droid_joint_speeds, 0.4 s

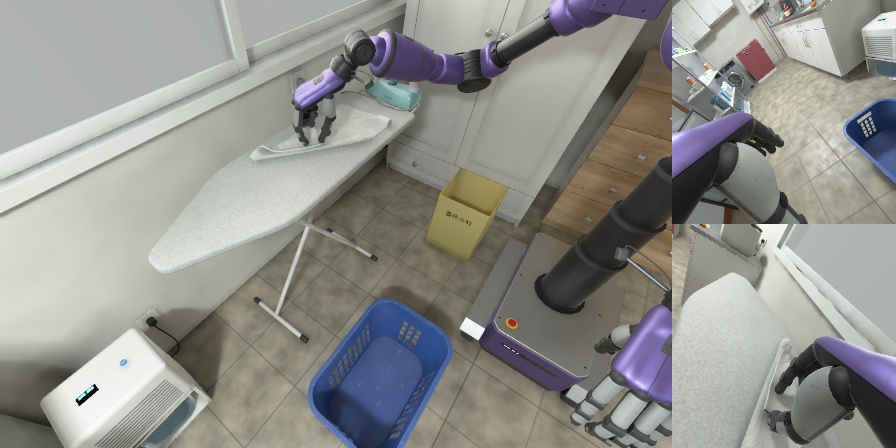R joints -17 38 50 97 36 -69 6, 449 -1040 915, 5 -5 -100, 76 -64 7, 17, tips 26 51 218, 37 111 220, 3 76 130, -17 70 116, -37 68 105. L joints 20 5 -49 100 -10 -85 49, 662 -5 792, 0 0 -100, -100 0 0, 168, tips 26 18 216, 37 -182 218, 7 -183 219, -22 -184 213, -49 -181 180. Torso joints 602. Camera 1195 -330 1591, -51 -42 -75, -62 78 -1

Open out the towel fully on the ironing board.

[0.00, 0.00, 0.00, 0.00, 0.00, 0.01, 0.00, 1.00, 0.005, 0.068, -0.018, -0.006, -0.054, -0.019, 0.013, -0.003, -0.015, 0.000, 0.000, -0.012, 0.003, 0.001, -0.011, 0.00, 0.00, 0.00, 0.00, 0.00, 0.00, 0.00, 0.00, 0.000, 0.000, 0.000, 0.000, 0.000, 0.000, 0.000, 0.000, 0.000, 0.000, 0.000, 0.000, 0.000, 0.000, 0.000, 0.000]
